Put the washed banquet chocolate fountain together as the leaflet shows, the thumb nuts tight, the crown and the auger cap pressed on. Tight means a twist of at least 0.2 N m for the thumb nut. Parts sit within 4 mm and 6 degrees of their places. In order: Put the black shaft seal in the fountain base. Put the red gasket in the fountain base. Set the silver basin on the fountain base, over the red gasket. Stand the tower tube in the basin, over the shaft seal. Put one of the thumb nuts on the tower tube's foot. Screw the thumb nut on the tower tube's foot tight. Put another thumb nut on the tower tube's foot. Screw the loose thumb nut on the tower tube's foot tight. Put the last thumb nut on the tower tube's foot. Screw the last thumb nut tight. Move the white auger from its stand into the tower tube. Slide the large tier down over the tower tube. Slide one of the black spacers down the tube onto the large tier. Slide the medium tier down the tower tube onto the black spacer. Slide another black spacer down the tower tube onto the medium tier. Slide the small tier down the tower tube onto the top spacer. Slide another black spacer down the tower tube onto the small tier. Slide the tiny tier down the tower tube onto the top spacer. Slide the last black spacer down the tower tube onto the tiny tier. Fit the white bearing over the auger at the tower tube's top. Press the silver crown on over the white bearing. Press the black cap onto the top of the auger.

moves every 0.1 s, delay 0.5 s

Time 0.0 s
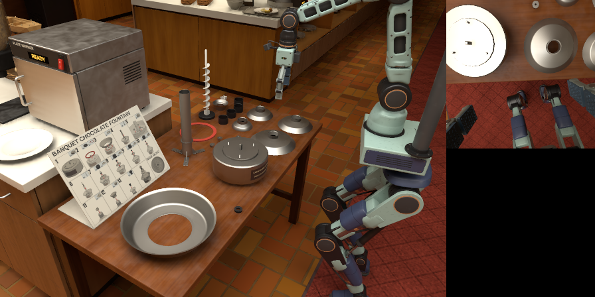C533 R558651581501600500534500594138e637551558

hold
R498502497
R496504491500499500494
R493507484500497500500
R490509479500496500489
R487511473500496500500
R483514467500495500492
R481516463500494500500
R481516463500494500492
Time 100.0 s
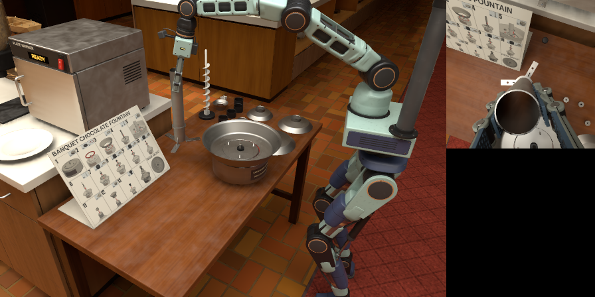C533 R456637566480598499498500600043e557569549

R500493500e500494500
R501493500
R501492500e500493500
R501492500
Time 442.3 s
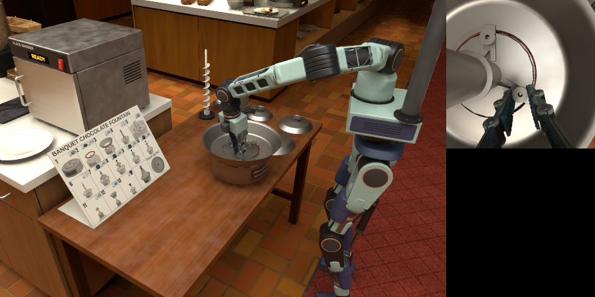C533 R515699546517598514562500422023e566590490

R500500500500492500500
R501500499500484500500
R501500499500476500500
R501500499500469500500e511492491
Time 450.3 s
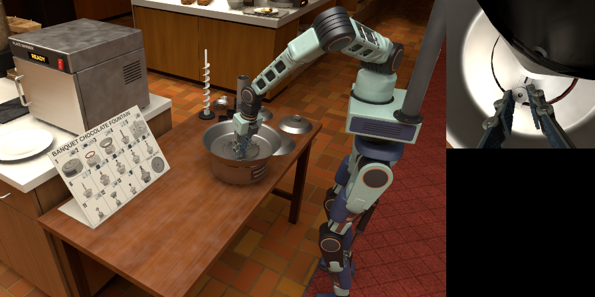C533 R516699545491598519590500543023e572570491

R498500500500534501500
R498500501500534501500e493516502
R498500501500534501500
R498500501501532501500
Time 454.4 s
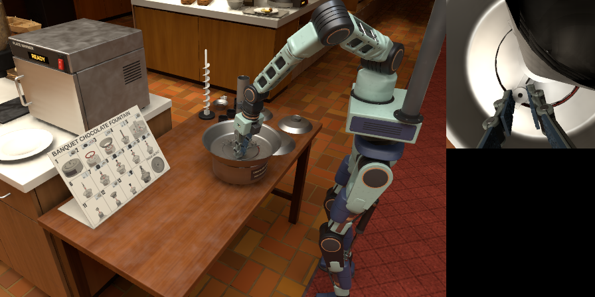C533 R517699545486598516578501562022e571564497

R500501499500517500500e505518483
R499501499500519500500
R499501499500519500500
R499500499500519500500
R499500499500519500500
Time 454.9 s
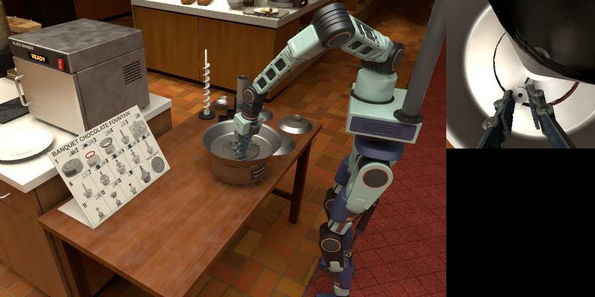C533 R516699545488598518585501552022e572567493

R499500499500519500500
R499500499500518500500
R499500499500518501500
R499500500500518501500e499513496
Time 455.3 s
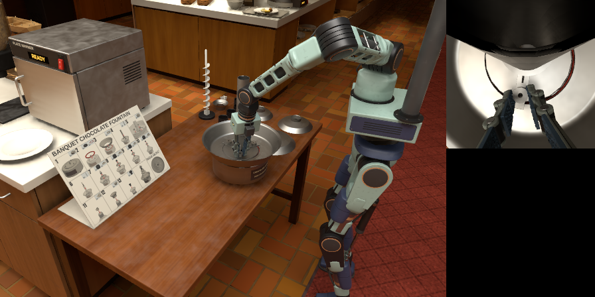C533 R516699545494598521597500526022e573575488

R499500500500518500500
R499500499500519500500
R499500500500519501500
R499500500500518501500
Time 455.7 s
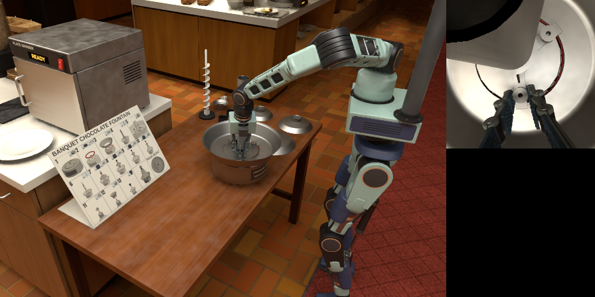C533 R515699545500598522600500498023e573580486

R499500500500518500500
R499500500500518500500
R499500500500518501500e496509502
R499500500500519501500
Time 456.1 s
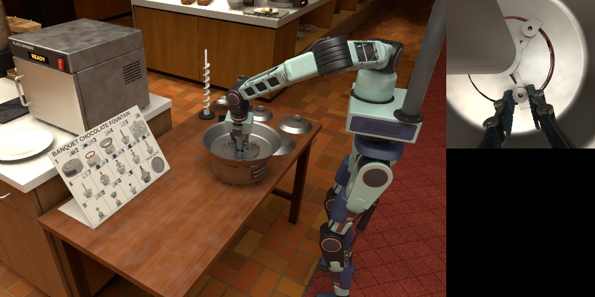C533 R515699545507598521595500470023e571585486

R499500500500519500500
R499500500500518500500
R499500500500514501500
R499500500500511501500
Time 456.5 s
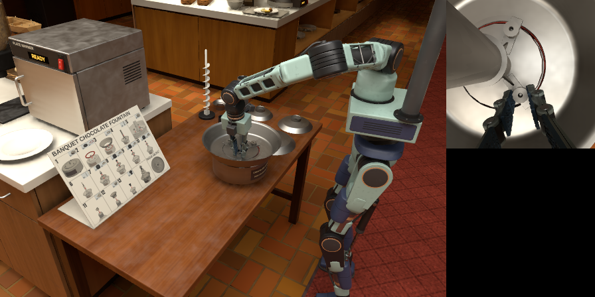C533 R515699546512598518583500445023e569588487

hold
R499500500500502500500
hold
hold
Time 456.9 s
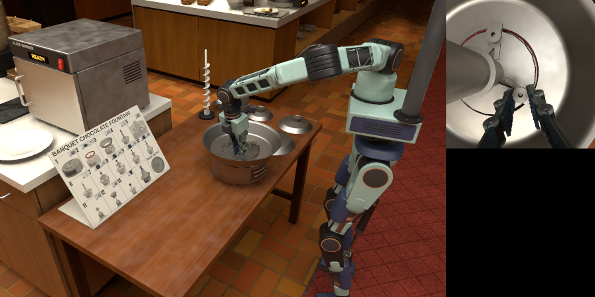C533 R515699546516598514566500425023e566590490

R499500499500499500514
R499500499500499500508
hold
hold
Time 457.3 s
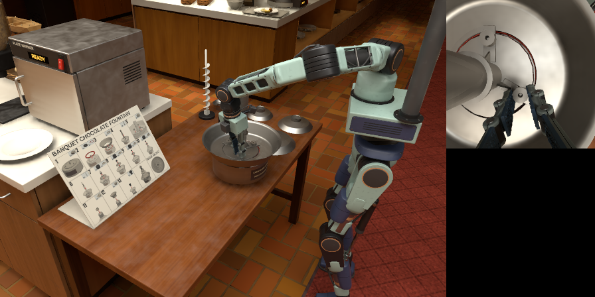C533 R515699546517598513562500421022e566590490

R501500501500499500500
R501500500500492500500
R501500500500484500500e507498493
R501500499500476500500
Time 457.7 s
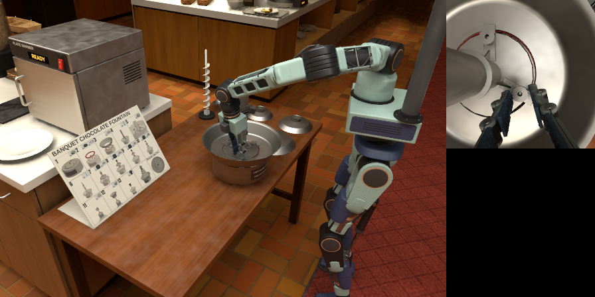C533 R514699546517598513562500422031e566590490

R501500499500469500500
R501500499500466500500
R501500500500466501500e511487493
R502500500500466500500
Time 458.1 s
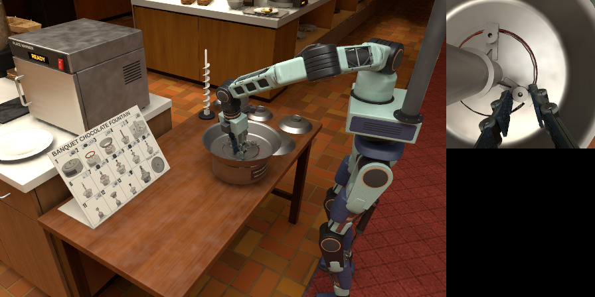C533 R515699546515598515571500430031e567590489

R502500500501467500500
R501500500500467500500
R502500500500466500500e502478507
R502499501500466500500
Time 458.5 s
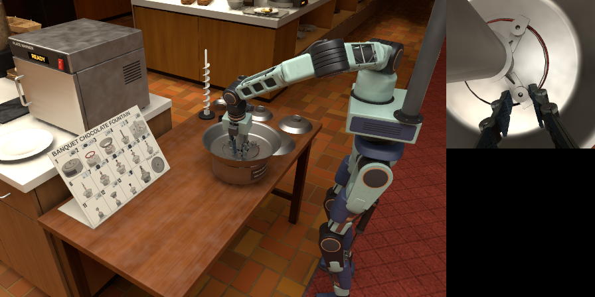C533 R515699545506598520596500472031e571584486

R502499501500467500500
R501500501500473500500
R501500500500480500500
R500500500500489500500
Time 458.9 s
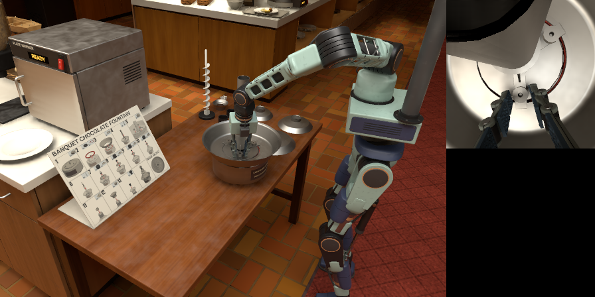C533 R516699545495598521598501522031e573576487

hold
hold
hold
R500500500500500500485
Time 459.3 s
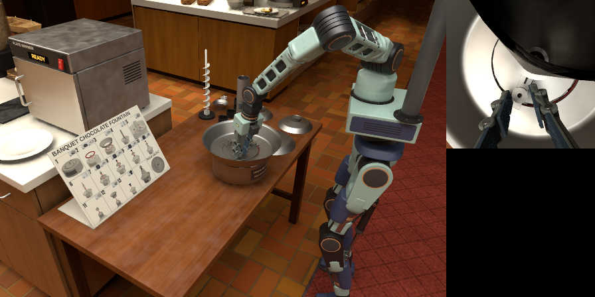C533 R517699545487598517581501559031e571566495

hold
hold
hold
hold
hold
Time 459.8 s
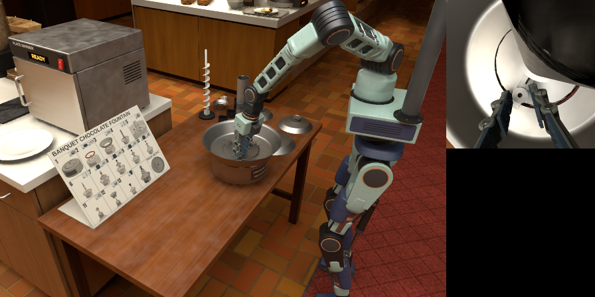C533 R517699545486598517579501562031e571565496

R500500500500500499504
Re502503496
hold
hold
hold
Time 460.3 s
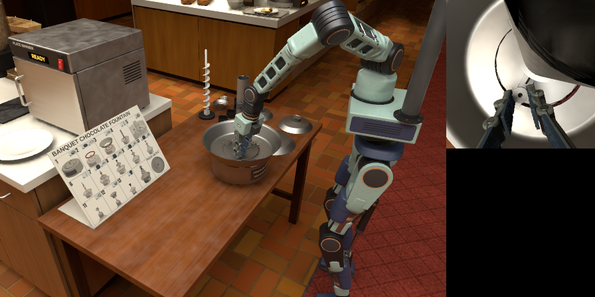C533 R517699545486598517579501562022e571565496

hold
hold
R500500500500504500500
R500500500500509500500
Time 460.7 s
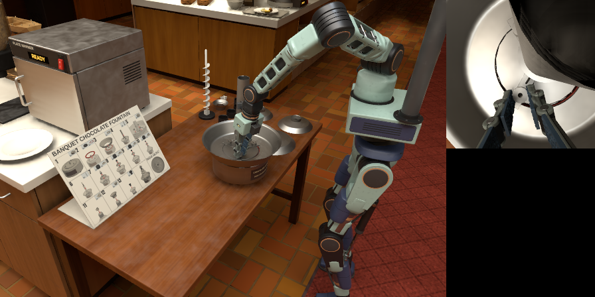C533 R517699545487598516579500562022e571566496

R500500499500514500500
R500500499500517500500
R500500499500518500500
R500500499500519500500
R500500499500518501500e503516488
R500500499500518501500
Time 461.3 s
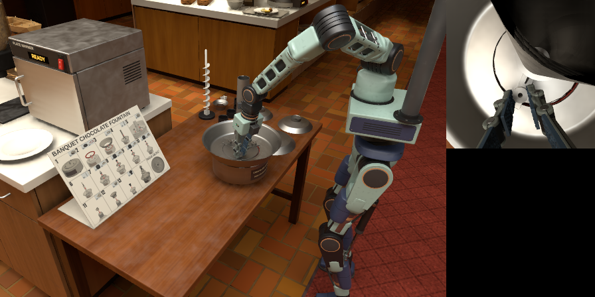C533 R516699545489598518586500551022e572568493

R499500499501518500500
R499500500500519500500
R499500500500519501500
R499500500500518501500
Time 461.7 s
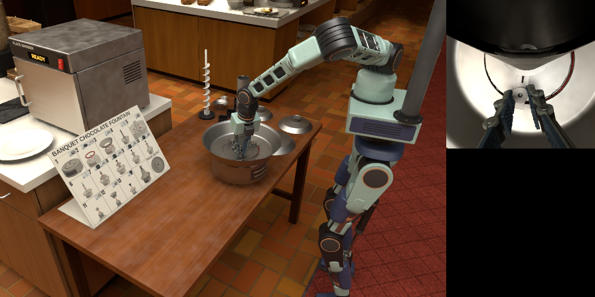C533 R516699545494598520597500526023e573575488

R499500500500518500500
R499500500500518500500
R499500500500518501500
R499500500500519501500e497511500
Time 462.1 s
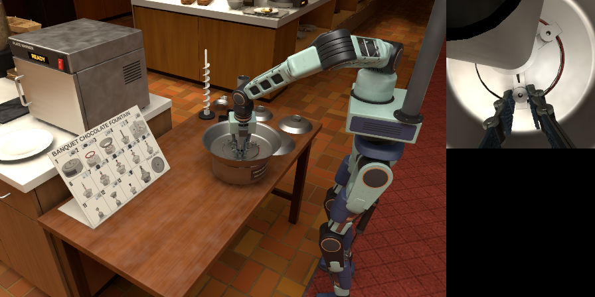C533 R515699545501598521600500497023e573581486

R499500500500519500500
R499500500500518500500
R499500500500518501500
R499500500500518501500
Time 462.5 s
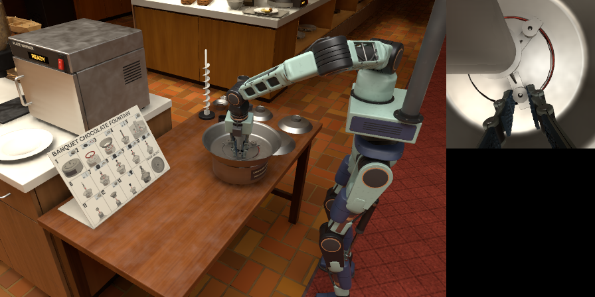C533 R515699545506598521595500470023e571584486

R499500500500518500500
R499500500500518500500
R499500500500515500500e496506503
R499500500500511500500
